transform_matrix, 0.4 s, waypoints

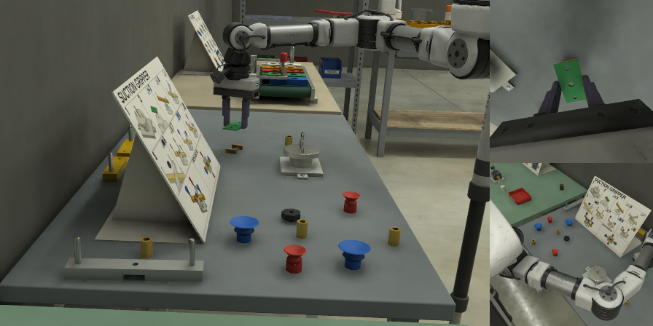R 752 -245 78, 0 0 -100, 94 -35 0, 39. Base. Camera 718 1227 452, 0 -95 -31, -100 -1 3
matrix: 0.353 0.936 -0.001 0.752 0.936 -0.353 -0.001 -0.245 -0.001 -0.001 -1.000 0.078; gripper: 0.039
base: 0.000 0.000 0.000

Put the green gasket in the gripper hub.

matrix: 0.108 0.994 -0.002 0.632 0.994 -0.108 0.002 -0.153 0.002 -0.002 -1.000 0.118; gripper: 0.000
